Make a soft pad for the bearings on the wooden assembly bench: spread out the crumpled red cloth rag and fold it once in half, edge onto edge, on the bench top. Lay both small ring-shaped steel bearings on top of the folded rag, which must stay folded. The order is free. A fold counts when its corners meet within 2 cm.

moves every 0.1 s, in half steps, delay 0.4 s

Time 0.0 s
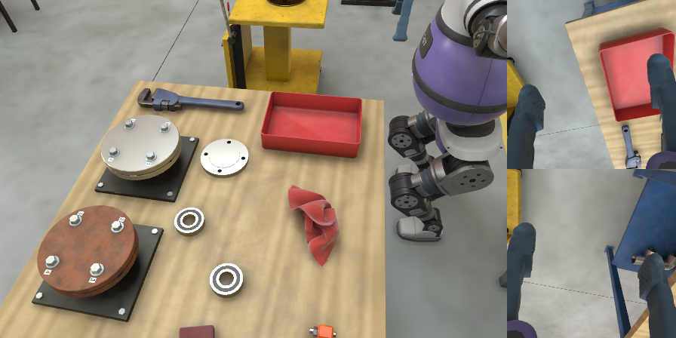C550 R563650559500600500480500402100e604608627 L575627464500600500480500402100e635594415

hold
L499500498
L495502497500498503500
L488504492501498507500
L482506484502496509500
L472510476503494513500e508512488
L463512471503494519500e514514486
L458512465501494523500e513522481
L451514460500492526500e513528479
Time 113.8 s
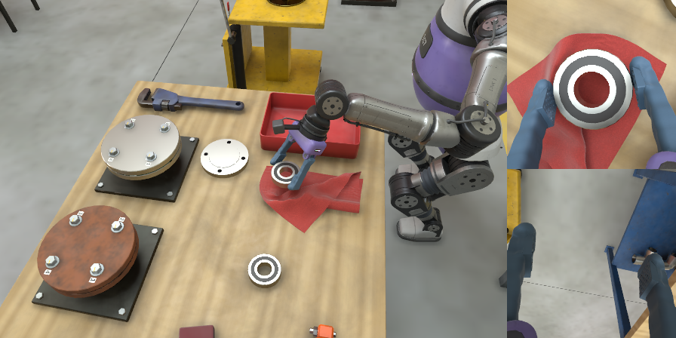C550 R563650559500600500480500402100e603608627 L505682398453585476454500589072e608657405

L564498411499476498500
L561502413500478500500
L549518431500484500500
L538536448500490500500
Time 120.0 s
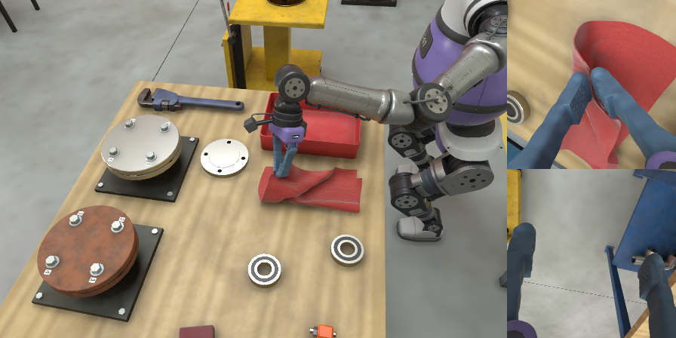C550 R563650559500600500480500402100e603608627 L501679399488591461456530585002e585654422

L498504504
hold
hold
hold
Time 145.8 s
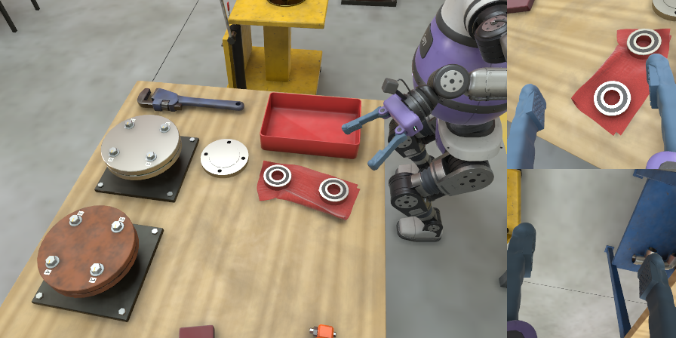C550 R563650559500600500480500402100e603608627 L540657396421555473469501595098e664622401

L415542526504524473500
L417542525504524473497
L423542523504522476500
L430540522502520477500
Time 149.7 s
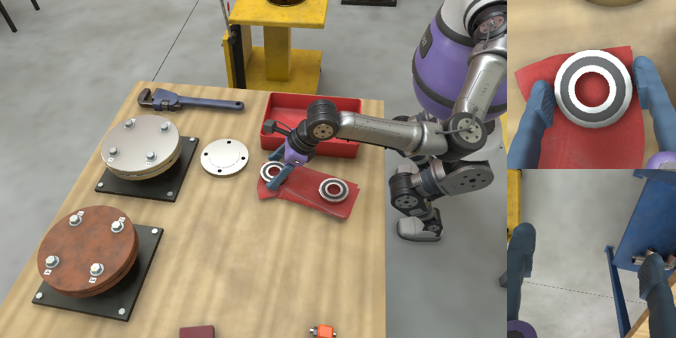C550 R562650559500600500480500402100e603608627 L497693411448585504508500600076e604665409

L504468502
L507446499
L513432497500500500503
L527426495
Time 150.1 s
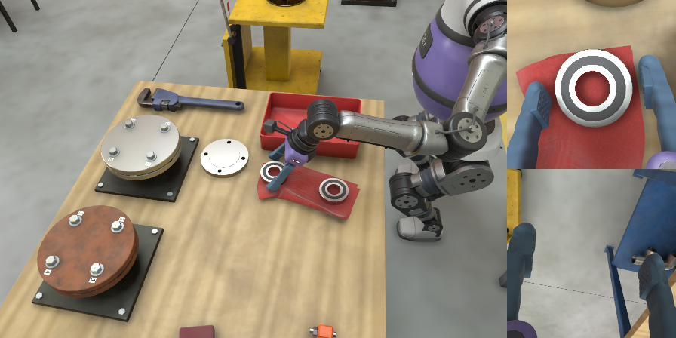C550 R563650559500600500480500402100e603608627 L497693411448585504508500600086e604665409

L540426492500500500508
L552428488
L559430487502500499504
L558436488
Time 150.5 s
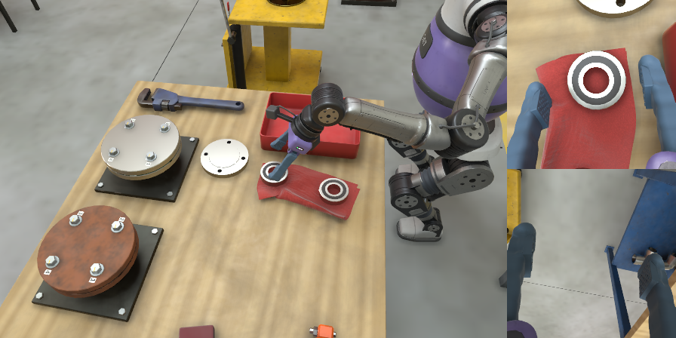C550 R563650559500600500480500402100e603608627 L499680411448585504508500600088e603662408

L552444491
L539460494
L525472495
L512486495
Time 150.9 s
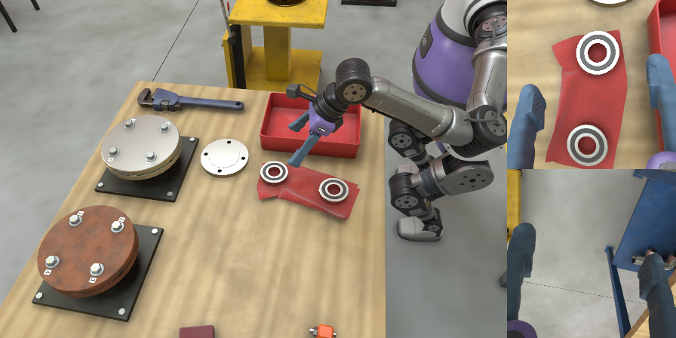C550 R563650559500600500480500402100e603608627 L513663408448585504508500600098e612654403

hold
hold
hold
hold
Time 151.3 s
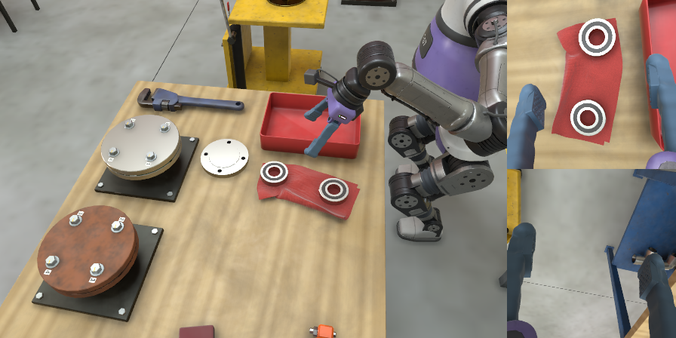C550 R563650559500600500480500402100e603608627 L519656407448585504508500600098e616651401

hold
hold
hold
hold
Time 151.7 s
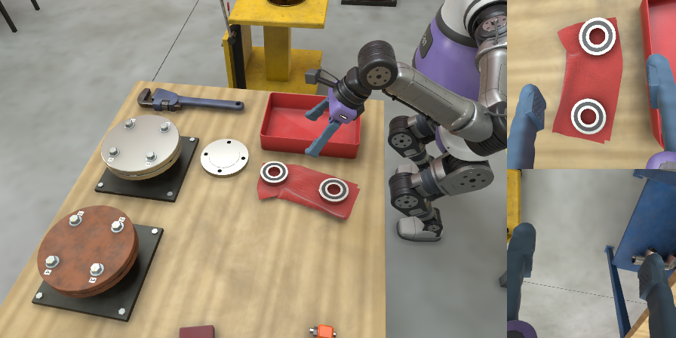C550 R563650559500600500480500402100e603608627 L519656407448585504508500600098e615651401

hold
hold
hold
hold
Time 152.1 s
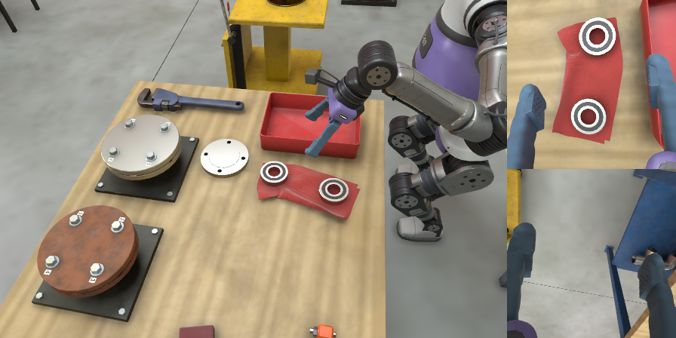C550 R563650559500600500480500402100e603608627 L519656407448585504508500600098e615651401

done
